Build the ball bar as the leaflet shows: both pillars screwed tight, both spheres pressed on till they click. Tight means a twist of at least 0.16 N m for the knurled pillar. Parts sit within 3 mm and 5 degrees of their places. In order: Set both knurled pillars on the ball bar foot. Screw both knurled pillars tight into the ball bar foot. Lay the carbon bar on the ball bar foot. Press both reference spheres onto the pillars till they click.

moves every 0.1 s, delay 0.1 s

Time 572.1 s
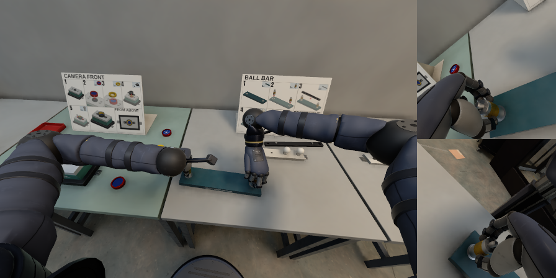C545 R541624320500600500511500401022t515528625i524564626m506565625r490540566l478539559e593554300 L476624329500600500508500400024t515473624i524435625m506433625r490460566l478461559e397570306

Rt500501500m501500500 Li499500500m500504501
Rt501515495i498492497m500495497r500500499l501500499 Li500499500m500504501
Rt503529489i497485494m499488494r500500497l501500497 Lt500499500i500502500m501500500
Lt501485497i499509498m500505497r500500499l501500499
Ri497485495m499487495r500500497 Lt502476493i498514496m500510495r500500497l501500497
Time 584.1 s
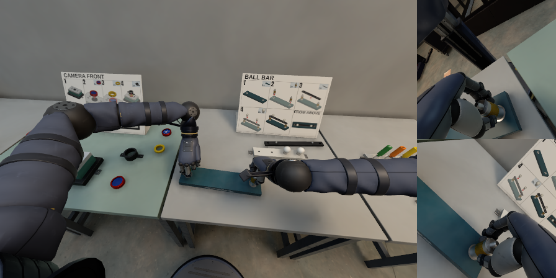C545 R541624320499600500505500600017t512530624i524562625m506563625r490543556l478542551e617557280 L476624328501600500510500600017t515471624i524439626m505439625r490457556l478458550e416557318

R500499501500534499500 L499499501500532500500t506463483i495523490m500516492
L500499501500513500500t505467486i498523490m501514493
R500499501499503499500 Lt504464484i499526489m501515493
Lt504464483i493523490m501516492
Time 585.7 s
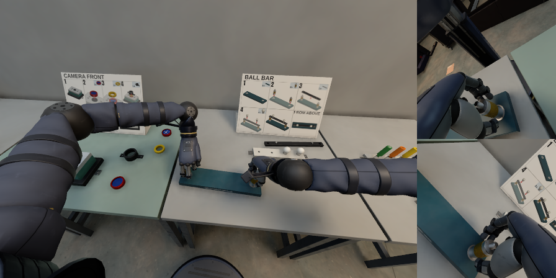C545 R541624320501600500479500598034t515522624i524570626m506571625r490542560l478540554e621554275 L476624329500600500482500598034t515478624i525429626m506429625r490458560l478460554e411557316

R500500500500461501500t500501500r500500502l500500502 L499500500500461499500t500499500r500500502l500500502
R501499501500467501500t500501500r500500502 L500500500500467500500e474496485
R501499500500472501500r500500502 L500500500500472500500
R501500500500475501500r500500502l501500501 L500500499500475499500r500501501l500500502
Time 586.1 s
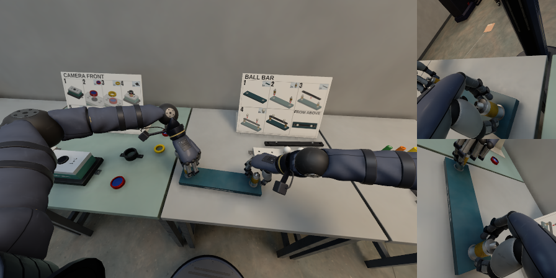C545 R541624320501600501427500569032t515523624i524570626m506570625r490541564l478539558e625545270 L476624329500600500430500571033t515477624i524429626m506429625r490459564l478461557e398556308

R500500501500475500500e498499504 L500500499500475499500
R500500501500473500500r500499501 L500500500500473500500r500501501
R500500500500471500500 L500500500500471500500l501500501
R500500500500469500500 L500500500500470500500r500500501
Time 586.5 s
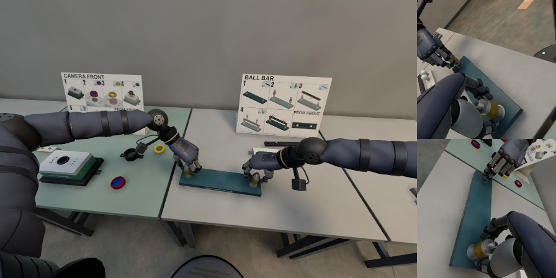C545 R541624320500600501407500536032t515523624i524570626m506570625r490541565l479539559e624544272 L476625329500600500408500538033t515477624i524429626m506429625r490460565l478461559e390556302

R500500499500468500500 L500500500501469500500e489482489
R499500499500469500500 L500500500501470500500
R499499500500470500500 L500499499500470500500
R500500500500470500500 L500500499499470500500
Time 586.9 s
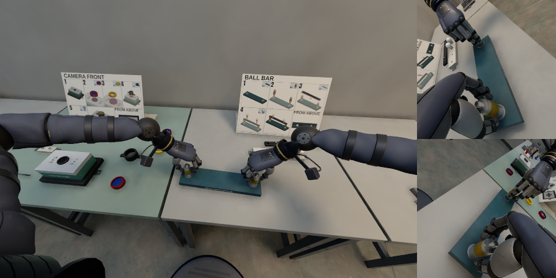C545 R541624320500600501401500490032t515523624i524570626m506570625r490540566l479539559e621551276 L476625329499600501400499493033t515477624i524429626m506429625r490460566l479461560e385550297

R500501500500470500500e483505519 L500500499500470499500e493508493
R500501500500469500500 L500500499500469500500e490526492
R500499501500467499500 L499500500500467500500
R500500501500465499500e476501523 L499500502500464500500e501533499
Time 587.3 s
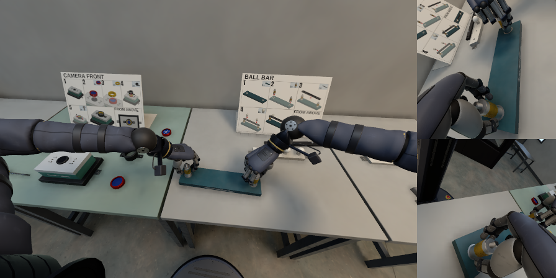C545 R541624320499600501416500446032t515523624i524570626m506570625r490540566l479539559e614553284 L476624328500600499413499450033t515477624i524429626m506429625r490460566l479461560e382552294

R500501500500457499500 L501500501500456500500e510537507
R500501500500449499500 L500500501500448500500
R500500500500446499500e464499525 L500499501501445500500
R500500500500451499500 L501500501501450501500
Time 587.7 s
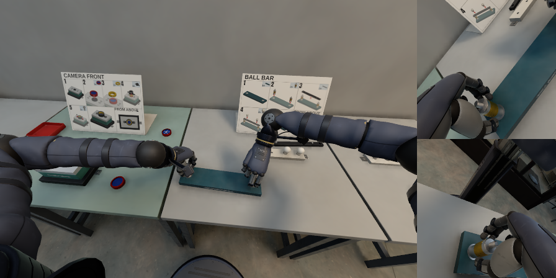C545 R541624320499600500465500406032t515523624i524570626m506570625r490540566l479539559e601554295 L476624328501600499462499408033t515477624i524429626m506429625r490460566l479461560e386566298

R500500501500470499500e480494511 L501500500501470501500
R500500500 L501500499
R500499499500499500500
hold
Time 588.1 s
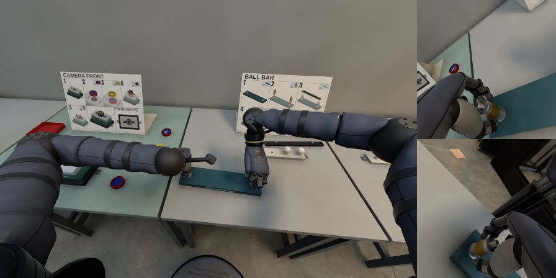C545 R541624320500600500512500401032t515523624i524570626m506570625r490540566l479539559e592552299 L476624329501600501509500400033t515477624i524429626m506429625r490460566l479461560e397571305

hold
Rt500505500i500494500m500496500 Lt500495500i499507499m501504500
hold
Rt500505500i500494500m500496500 Li500506500m500504501
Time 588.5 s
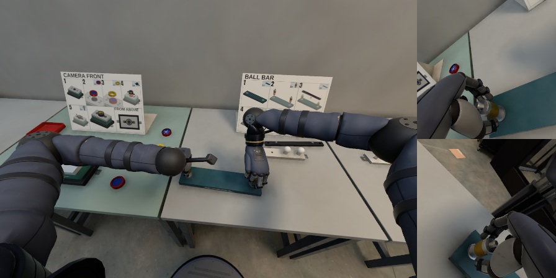C545 R541624320500600500512500401030t515524624i524569626m506569625r490540566l479539559e593552299 L476624329500600500508500400031t515476624i524431626m506430625r490460566l479461560e397571306

Rt500504500i500494500m500496500 Lt500501500i500504500m500504500
Rt500502500i500499499m500496500 Li500499500m500505500
Rt500499500m500496500 Lm500505500
Rt501509498i499493498m500497499 Lm500505500
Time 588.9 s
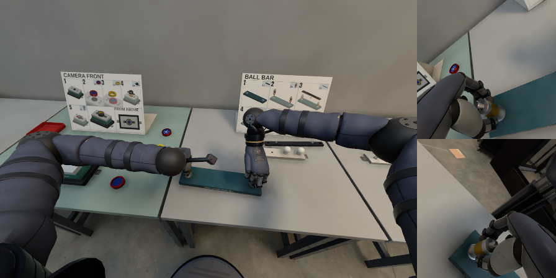C545 R541624320500600500512500401021t515528625i524564626m506564625r490540566l479539559e593553300 L476624329500600500508500400024t515474624i524436625m506436625r490460566l479461560e397571306

Rt502523493i498485497m500491496r500500498l500500498 Lt500492498i500504499m500503498l500500499
Rt503529489i498483495m500488494r500500497 Lt501483496i499509498m499506497r500500497l500500497
Rl501500497 Lt501482495i499509498m499507496
R500500500500505500500t503528489i497483494m500488495r500500497 L500500500500504500500t502482495i499509498m499509497r500500497l501500497
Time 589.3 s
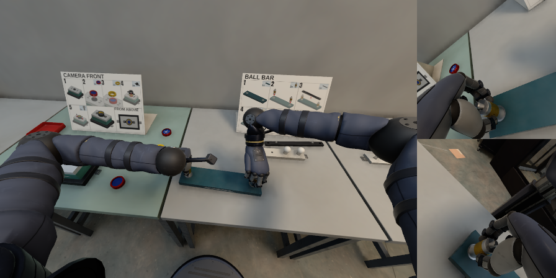C545 R541624320500600500512500401018t515530624i524563626m506563625r490540564l479539558e593552300 L476624329500600500508500400020t515472624i524437625m506437625r490460565l479461559e397571306

R500500500500523500500r500500497l501501498 L500500500500521500500t502479493i498511497m500510496r500500497l501499498
R500500500500540500500l500500498 L500500500500538500500t502475491i498513496m500512495l501499498
R500500500500548500500t505527489r500500497l500500498e531502480 L500500500500545500500t502473490i498513495m500512494r500500497l500500498e466483474
R500500500500549500500m499487494l500500498 L500500499500545500500t503470488i498515494m500514493l500500498
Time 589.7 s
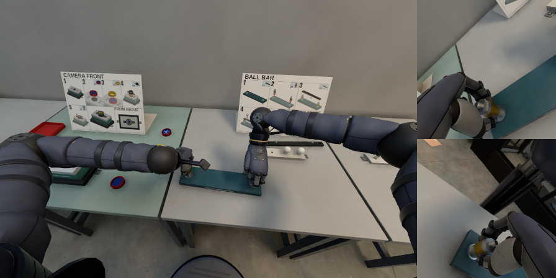C545 R541624320500600500479500402017t514530624i525562626m507563625r490540561l479540555e598554296 L476624329500600500478500402018t515471624i524438625m506438625r490460561l479460555e390568300

R500500500501546501500t506529488i496483494m499486494r500501497l500501498e533499474 L500500499500543500500t503466485i497517493m499515492r500499497l500500498
R500500500501543501500t506528489m499487494l500501498 L500500499499541499500t504465484i497518493m499516492r500499497l500499498e489481490
R500500500500541501500r500501498 L499500499499539499500l500499498
R500500500500538500500m499488495r500501499l500501499e523494475 L499500500500536499500r500499498e497493498
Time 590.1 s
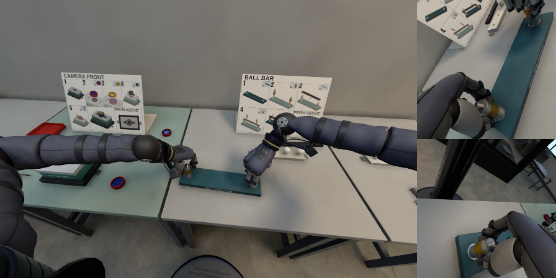C545 R541624320500600500421500439017t514530624i525562626m507563625r490541558l478541552e612554286 L476625328499600500423499436018t515470624i524438625m505438625r490459558l478460553e381561293

R500500500500537500500r500501499l500501499 L499500500500534500500e504492505
R500500500501537500500t505530488m499487494r500501499 L499500500500534500500
R500500500501537500500t505528489m499488495r499501499e514486480 L500500500500535500500r500499499l500499499
R500500500500535500500t506530488m499487494 L500499500500533500500
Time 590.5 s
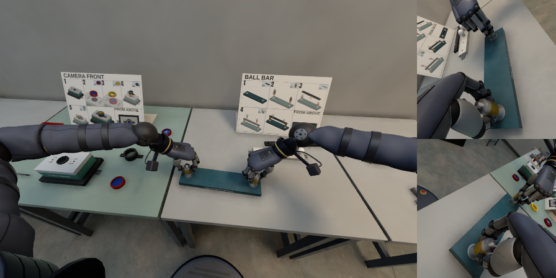C545 R541624320500600500400500492017t515530624i525562626m507563625r490542556l478542551e621551276 L476624329500600500401500483017t515470623i525438625m506438625r490458557l478459552e382557295

R499500500500530501500t506533486i496481493m499486494e504476491 L500499499500528499500
R500500500500526501500t506532487 L500499499500525500500t503469487i496517493m500515493r499499500
R499500500500525500500t506534486e499484498 L500499499500524500500t502475491i497514495m500512495
R499500499500525499500t506532486e504503495 L499499499500524500500t502471489i497517494m500514494
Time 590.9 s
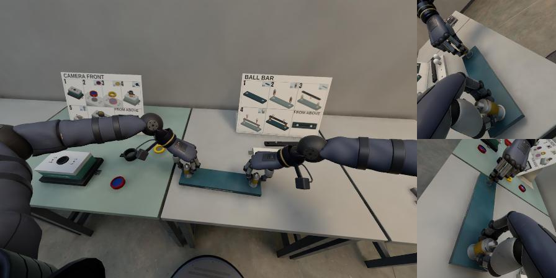C545 R541624320499600500407499538017t515530624i525562626m506562625r489542556l478542551e623542272 L476625329500600500404500527018t516470624i524437625m506438625r490457556l478458551e387560299

R499500499500526500500t506531488i496483494m500489495e509522491 L499500499500525501500t501468486i497519493m499515493
R499500499500528500500t507534486i495481493m500487494e508534492 L499500499500526501500t500466484i496520491m499515492
R499500499500530500500t508537483i495480492m500485493r500501500e506537495 L499500498500528500500t498466484
R499500500500537500500t510539481i495479491m499483492 L499500499500534500500t496467485m501514493
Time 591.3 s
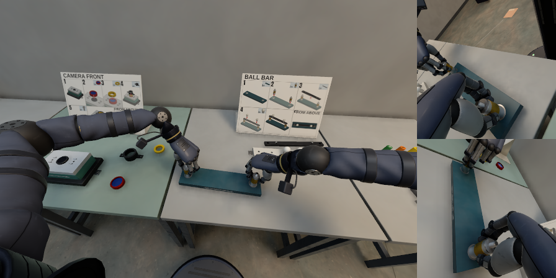C545 R541624320500600500429500570017t513530624i525561626m506562625r489542556l478542551e625549268 L476624329500600500420500560017t521470624i523436625m505440624r489457556l478458551e394562305

R500500500500545500500 L498499499500541501500t494467485i499522491
R500500501500549499500t514539481 L498499498500545501500
R500499501500548499500 L497499498500544501500t491468485m501513493e533498516
R501499501500532499500 L496499498500529502500t489468485m501510494
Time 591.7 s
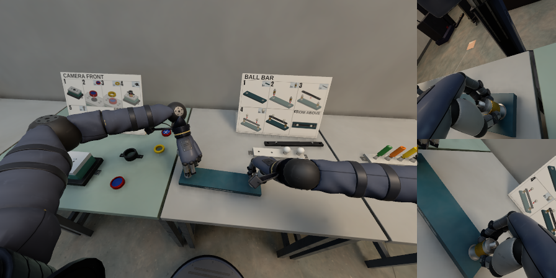C545 R540624319499600500483500599015t508531623i526559625m505563625r490543556l478542551e622560274 L477624329502600500465501594015t525469623i524436625m505442624r489457556l478458551e406563313

R501499501500514499500t519538482m500481491 L495499499500512502500t485468485m501508495
Lt482469485
Rt521538481i494480491m500482491
R500499500500502499500
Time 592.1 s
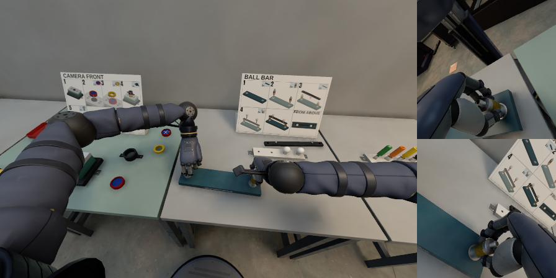C545 R540624320499600501511499599014t506532623i526559625m505562625r490543556l478542551e617563280 L477625329502600499490501599012t529467623i526436625m505444624r489457556l478458551e412563315

R500499500500514499500t522538481
R500499500499528499500t523538480i494479490
R500499501499534499500
R498499501500534499500i490478489e471507525
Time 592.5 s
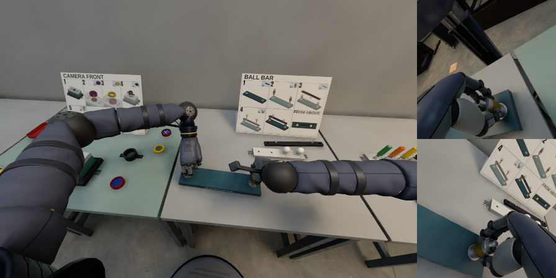C545 R541624320500600501531499595012t507533623i529558625m506561625r490543556l478542551e612565284 L477625329501600499490501599013t529467623i526436625m505444624r489457556l478458551e412563315

R497499501500523499500i488478488
Ri488476488m499487493
R495498501 L494499499
Ri494475488m500489494 L493499499501501501500
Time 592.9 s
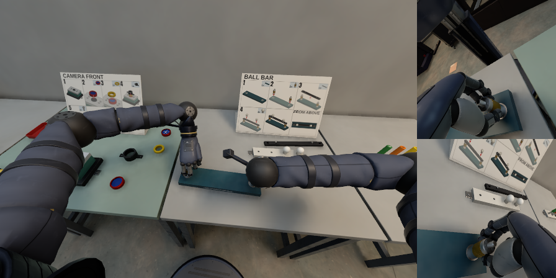C545 R541624320500600501559499581009t505534622i526560625m505557623r490543556l478542551e605567290 L477624329501600499490501599013t529467623i526436625m505444624r489457556l478458551e411563315

hold
hold
R493494502t517530487i498480492m499495497e497491504 L494494499t485474489i496518493m501506496
R492490502t507512497i500492498m499498499e498486505 L494490499500500501500t495490497i498507498m500502499
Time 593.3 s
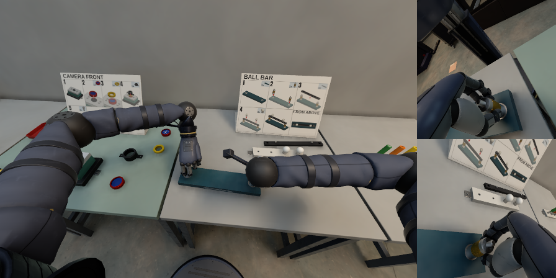C545 R541624319501600501560499580009t508534622i521561626m506554622r490543556l478542551e604567290 L477625329501600500490500599013t529468623i526436625m505444624r489457556l478458551e411563315

R492484503500497501500t498499500i501500500m500503502e501481503 L495486499500493501500t500501500i500499500m500499500
R495477501500492501500t497496500i501501500m501506503e504477499 L498482499500485502500t500502500i500498500m500498500
R498469500501486501500t499495500i501501499m500506501e512475492 L500482499499476503500t501502500i500497500m500498499
R502466502500481501500t500496500i500502499m500504499 L500483500499468503500t500503500i500496500m500498499
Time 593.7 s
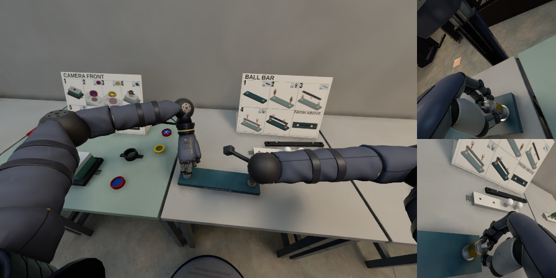C545 R541619320500600501555499583013t506533623i522565627m506556623r490543556l478542551e606560290 L476620328500600499478501598018t528470623i525434625m505441625r489457556l478458551e409561314

R513473511500482501500t504489501i501509499m500513501r500500503l500499501 L500483501498465502500t494510500i500490500m500485500r500500503l500501501
R524484521500486501500t506488502i501511500m501515503r500498506l501498505 L500483501498464502500t490519501i499483500m501477501r500500504l501503503e474490486
R532495526500490502500t506490502m501513503r500499504l500499504 L500483502497464503500t490517501m501479501r501504505l501502506e475489485
R535501528501493502500t504495501i501503500r500498506l501498504e523505470 L498485503495464503500t493510501i499492500r500502505l501501504e476492484
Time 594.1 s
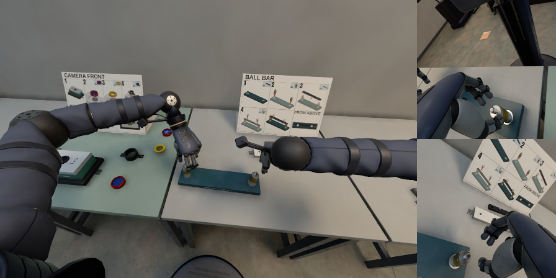C545 R546608325499600501533499594032t510523623i522572626m506568624r490542559l478541553e617552281 L477612329497600496433501574041t523481624i525423625m505427625r490457558l478459552e400557309

R535504529501494501500t503498500l501498503 L495488505493464502500t496504500r500500503l500500502e477493484
R533505529500495501500m500501500l501499503 L492491508491465502500r500499503l500500502
R533504529500495502500t501500500r500500502 L490493511489466502500t498500500r500500502
R534504529501495502500 L489495512487466501500r500500502
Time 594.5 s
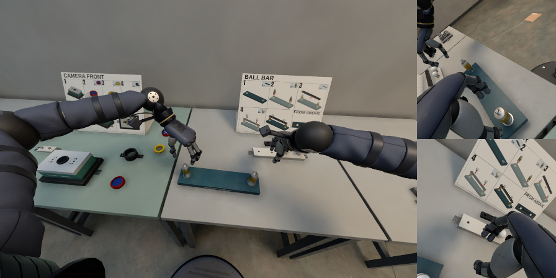C545 R562609340496600501523500597042t515518624i523575626m507575625r490540565l479538558e626554268 L474606331499598482403503522061t516491624i524415625m506416625r490459564l478460557e388554301

R535506529501495501500l500500501 L488497512486466500500t499500500r500500502l500500502e482499484
R534506529501495501500 L487498512485467499500r500501501e482499483
R533506529501495502500 L485498513486467496500r500501501e481500481
R533506529501496502500 L485499513487467495500l501500501e480501478
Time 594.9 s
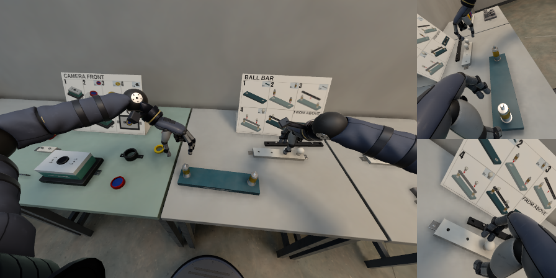C545 R577612353494600501515500599042t515518624i523575626m506575625r490541566l478538559e628556266 L469605336515592463404504471061t515491624i524415625m506416625r490460566l478460559e380554293

R533506529501496501500 L485500511488467493500e481503476
R533507529501495501500 L486501510488467492500e480503473
R533510528501495501500 L485501510489467491500e482502473
R531513527501495501500 L485502510490467490500e482500472
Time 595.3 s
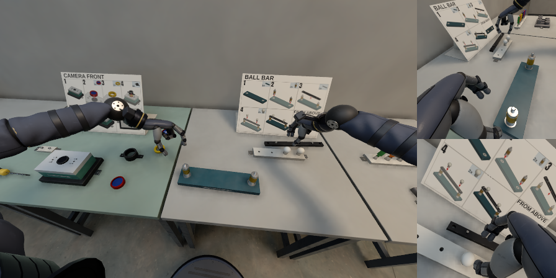C545 R590615365492600501509500600042t515518624i523575626m506575625r490541566l478538559e627557268 L464605340540583461427504432061t515491624i524415625m506416625r490460566l479461560e374555284

R527518523501495501500 L484503511491468489500
R522522519500496501500 L484503511493470490500
R516519514500497500500 L487504509495476492500
R511513510501498500500 L490503507497484494500
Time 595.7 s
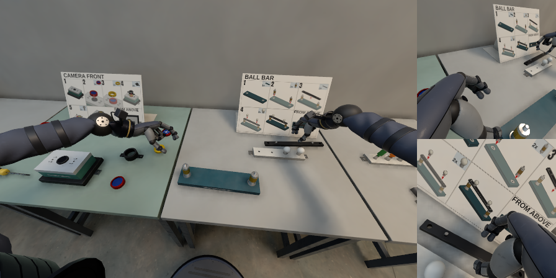C545 R601622375489599500501500600042t515518624i523575626m506575625r490541566l478538559e623561273 L458605346568570478468501405061t515491624i524415625m506416625r490460566l479461560e368555273

R506506505 L495502503499492497500
L499500500500497499500
L500499500
R500500499
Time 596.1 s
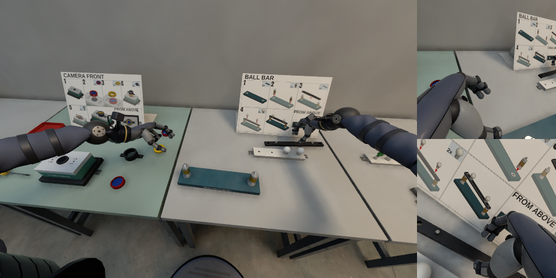C545 R604626378489599500500500600042t515518624i523575626m507575625r490541566l478538559e621564276 L456606348575565487483500401061t515491624i524415625m506416625r490460566l479461560e367555269

R500501500
R500507500
R500512500
R500515499
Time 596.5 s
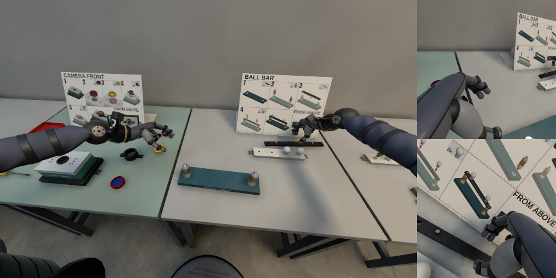C545 R604628378489599500500500600042t515518624i523575626m507575625r490541566l478538559e620565276 L456606348575565487483500401061t515491624i524415625m506416625r490460566l479461560e367555270

R500515499
R500514500
R500511500e498502503
R500509499
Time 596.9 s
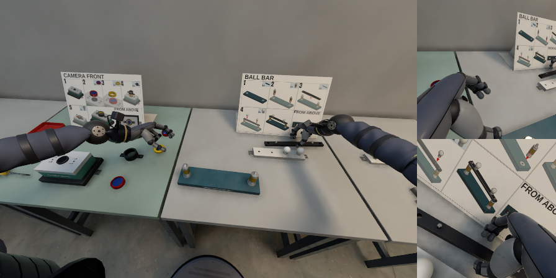C545 R604634378489599500499500600042t515518624i523575626m506575625r490541566l478538559e619567276 L456606348575565487483500401061t515491624i524415625m506416625r490460566l479461560e367555270

R500505500
hold
hold
hold
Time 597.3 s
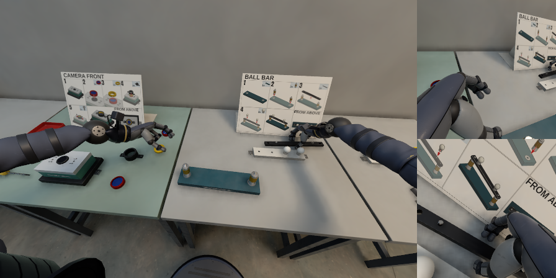C545 R604636378489599501500499600042t515518624i523575626m506575625r490541566l478538559e619567277 L456606348575565487483500401061t515491624i524415625m506416625r490460566l479461560e367555270

Rt500505500i500495500m500495500
hold
Rt500505500i500495500m500495500
Rt500504500i500494500m500495500
Rt500504500i500495500m500495500
